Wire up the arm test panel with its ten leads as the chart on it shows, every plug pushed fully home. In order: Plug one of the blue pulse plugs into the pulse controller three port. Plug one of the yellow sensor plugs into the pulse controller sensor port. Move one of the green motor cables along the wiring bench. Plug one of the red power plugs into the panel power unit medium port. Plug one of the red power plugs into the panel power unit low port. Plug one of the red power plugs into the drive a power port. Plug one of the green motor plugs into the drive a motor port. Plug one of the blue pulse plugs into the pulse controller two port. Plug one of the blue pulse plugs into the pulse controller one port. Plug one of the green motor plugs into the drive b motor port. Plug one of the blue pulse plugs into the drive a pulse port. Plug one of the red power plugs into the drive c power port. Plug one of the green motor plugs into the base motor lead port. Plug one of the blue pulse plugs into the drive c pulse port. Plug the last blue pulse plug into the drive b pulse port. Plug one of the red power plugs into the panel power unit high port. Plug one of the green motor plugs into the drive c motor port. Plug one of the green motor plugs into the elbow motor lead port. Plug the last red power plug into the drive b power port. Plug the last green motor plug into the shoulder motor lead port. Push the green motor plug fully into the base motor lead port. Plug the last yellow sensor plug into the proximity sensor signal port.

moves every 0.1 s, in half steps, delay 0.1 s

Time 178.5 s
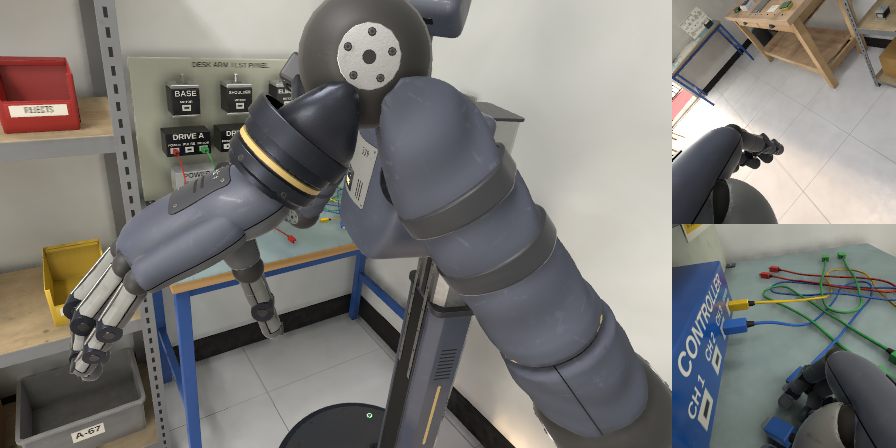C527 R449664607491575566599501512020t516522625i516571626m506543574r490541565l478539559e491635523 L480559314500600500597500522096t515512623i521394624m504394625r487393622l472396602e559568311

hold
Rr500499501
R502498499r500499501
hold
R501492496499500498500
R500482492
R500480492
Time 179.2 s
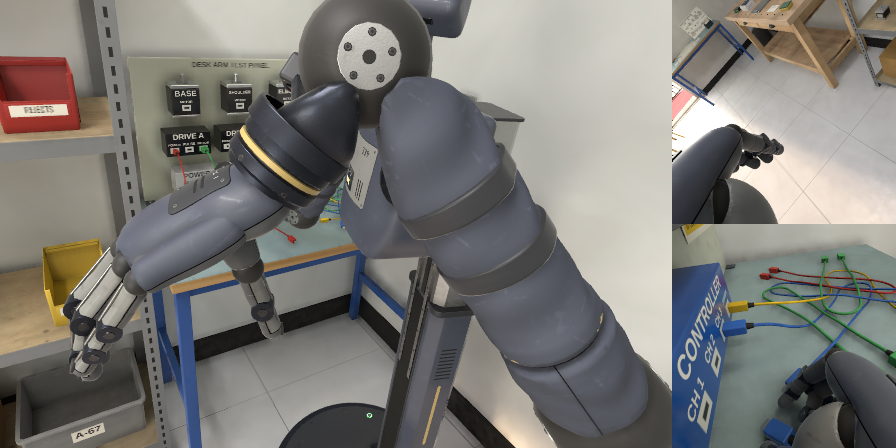C527 R450663607492575566599500512019t516523625i515571626m506543574r490540566l478539559e491636523 L480559315500600500597500522096t515512623i521394624m504394625r487393622l472396602e559568311

hold
R502498499
hold
R500500500
R498500501500502500500t500503499i500497499
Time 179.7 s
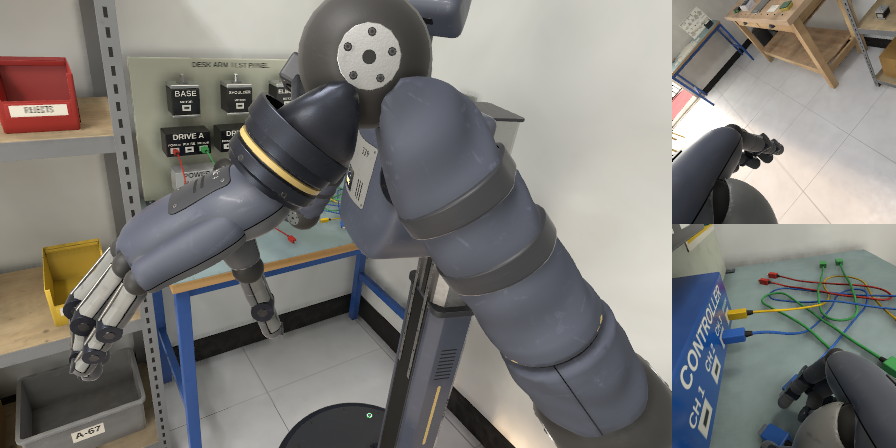C527 R450661606492575566599500512019t516523625i515571626m506543574r490540566l478539559e491636523 L480559315500600500597500522096t515512623i521394624m504394625r487393622l472396602e559568311

R496498501500510500500t500508498i500492498m500500498r500500498l501500499e469490492
R494498502500520500500t500503499i500497499m500501500r500500499l501500500e447482487
R492500500500528500500t500507499i501493499m500500499r500500498l500500499e438474491
R492504502500528500500t500511498i501489498m500500497r500500497l500500497e437468498
R493512504500526500500t500512497i501488497e444466500
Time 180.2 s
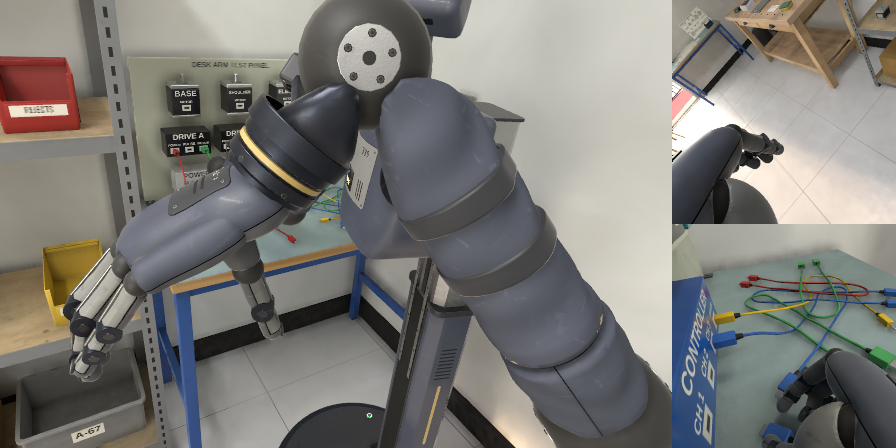C527 R449661606504575566600500494006t516532623i516562624m506543572r490540564l479539558e478630521 L480559314500600500597500522096t515512623i521394624m504394625r487393622l472396602e559568311

R494520502500518500500t499493502i498507502m500500502r500500502l500500502e458472505
R496526501500510500500i498512503m500500502r500500502l500500502e479486506
R498524501m500500502r500500502
Rm500500501r500500501l500500501
Rt500498500
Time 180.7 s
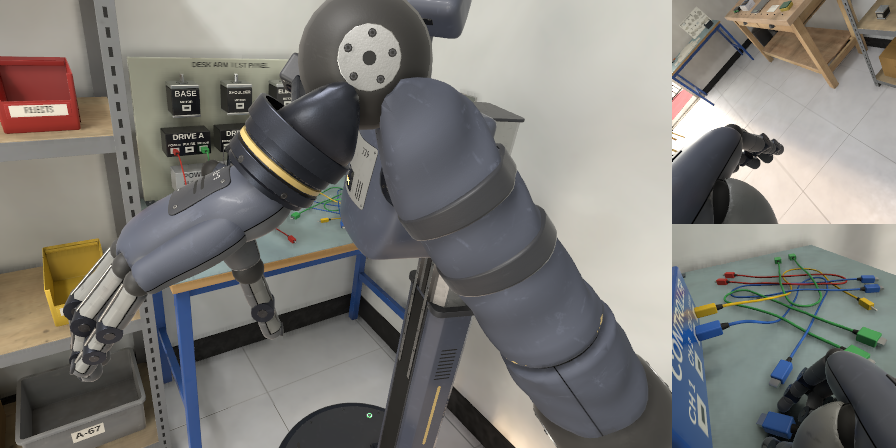C527 R448666606510575566599500485015t515526625i515568626m506543573r490540565l478539559e473627522 L480559314500600500597500522096t515512623i521394624m504394625r487393622l472396602e559568311

R500502500i500501500
hold
hold
Rt499498500
R501504502
hold
Rt499498500
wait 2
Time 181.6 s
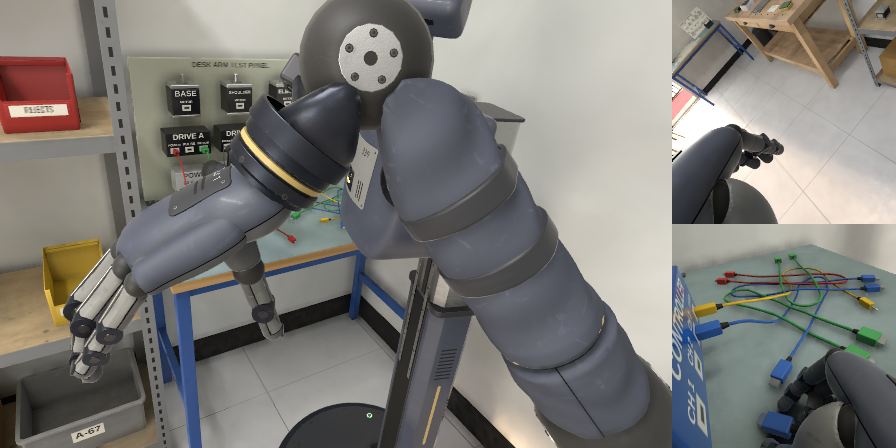C527 R448666606510575566599500485016t515525624i515568625m506543574r490540566l478539559e473627522 L480559314500600500597500522096t515512623i521394624m504394625r487393622l472396602e559568311

Rt499504500i500495500
hold
Ri500494500
Rt499504500i500494500
Rt499504500i500494500
Rt500504500i501493500
